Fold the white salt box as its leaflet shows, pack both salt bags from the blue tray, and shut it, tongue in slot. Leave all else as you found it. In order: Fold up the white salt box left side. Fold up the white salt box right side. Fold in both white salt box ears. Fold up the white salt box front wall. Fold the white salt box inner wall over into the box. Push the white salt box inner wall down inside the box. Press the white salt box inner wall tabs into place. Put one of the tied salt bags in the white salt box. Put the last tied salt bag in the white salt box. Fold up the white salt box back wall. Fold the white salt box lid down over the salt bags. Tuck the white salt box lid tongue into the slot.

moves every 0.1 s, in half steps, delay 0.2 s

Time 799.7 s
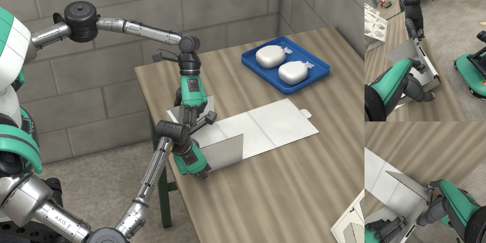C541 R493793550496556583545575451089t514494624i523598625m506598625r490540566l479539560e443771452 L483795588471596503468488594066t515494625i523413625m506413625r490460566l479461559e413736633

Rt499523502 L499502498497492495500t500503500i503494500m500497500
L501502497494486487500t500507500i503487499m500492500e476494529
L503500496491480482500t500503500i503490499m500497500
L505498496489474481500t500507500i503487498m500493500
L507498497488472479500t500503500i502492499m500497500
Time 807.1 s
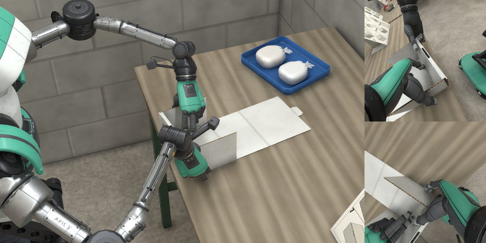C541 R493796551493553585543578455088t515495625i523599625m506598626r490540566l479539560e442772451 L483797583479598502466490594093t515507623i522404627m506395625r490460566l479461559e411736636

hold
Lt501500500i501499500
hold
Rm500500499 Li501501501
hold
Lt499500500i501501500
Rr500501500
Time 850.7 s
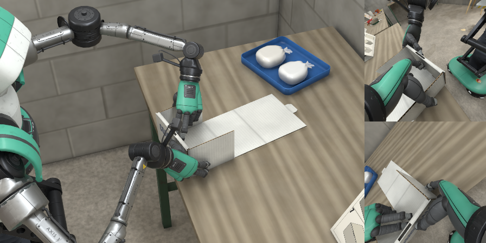C541 R489798554509549586575553461096t510489622i524605624m506606625r490540566l479539560e432781446 L479796583470595502490495599094t516508623i523404627m506395625r490460566l479461559e415738630

Li508495498
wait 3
Rt511503501 Li508497499
Rm501497500
Li508498500
Li508499500
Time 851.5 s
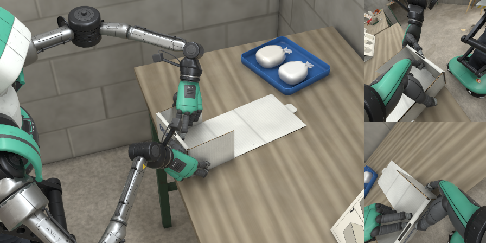C541 R489798554509550586575553461096t510489621i524605624m507605625r490540566l479539560e432781446 L479796583470595502490495599094t516508623i523404626m506395625r490460566l479461559e415738629

hold
Li508499500
Rr499499501 Lt497499500i508500500
Rt512503502m500498501
Li508500500
Li508501500
Rm499498500r500501500
Li508500500
Rt512505502 Li508499500
hold
Rm500499500r501501500
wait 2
Lt496498500i508498499
Rt511505501
Rr499500500 Li508497499
Rm500499500 Li507499500
Rt510504501r499499500 Li507500500
hold
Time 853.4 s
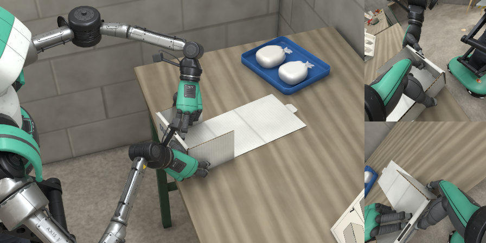C541 R489798554509549587575553462096t511489622i524605624m506605625r490541566l479539560e432781446 L479796583470596501489495599094t515508623i523404626m506395625r490460566l479461559e415738630

Rt509504501 Lt497498501i507499500
Rt508504501 Li507498500
Rt508505501 Lt498497501i507499500
Rm500499501 Li507498499
Rt509505502r501500500 Li508497499
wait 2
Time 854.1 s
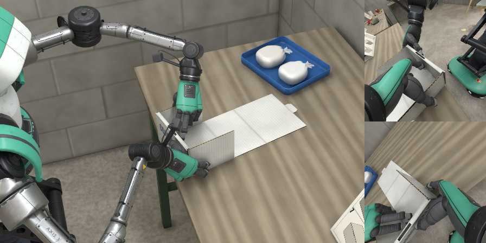C541 R489798554509549586575553461096t510489622i524605624m506606625r490540566l479539560e432781446 L479796583470596501489495599094t515509623i523405627m506395625r490460566l479461559e415738630

Lt497498500i507497499
hold
Rt510505502
Rr499500500 Li507498500
Rm500498500 Li507499500
Li507498500
Rt511504501 Li507497499
Li507496499
hold
Rt510505502 Li507495499
hold
Li507495498
Li508494498
Rt511505502
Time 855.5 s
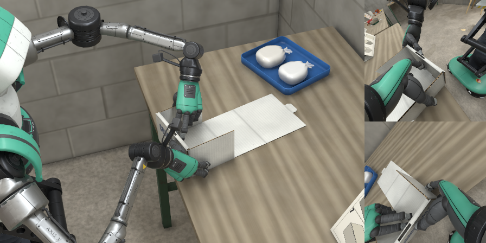C541 R489798554509550586575553461096t510488622i524605624m506605625r490540566l479539560e432781446 L479796583470595502490495599093t516508623i523404627m506395625r490460566l479461559e415738630

Rm499498500
hold
Rt511504501
Li507495499
hold
Rt511504501r501500500
Rt510504501m500498500 Li507495499
hold
Li507495498
Rm500498501 Li507494498
Rr499500500
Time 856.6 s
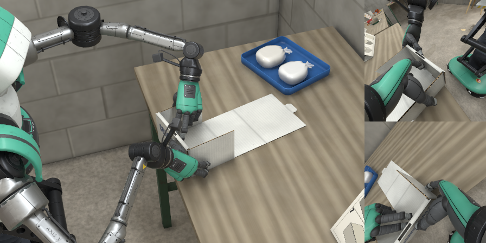C541 R489798554509549586575553461096t510489622i524605624m506606625r491540566l479539560e432781446 L479796583470595502490495599093t515508623i523404627m506395625r490460566l479461559e415738630

hold
Li507495499
Rt511504501
Li507496499
hold
Lt498499500
Li507497499
Rm500497500
hold
Li507498500
Li507499500
Rt511504502m500498501 Lt497499500
Li507500500
hold
Rt512505502 Li506500500
hold
Li506501500
Lt497498500
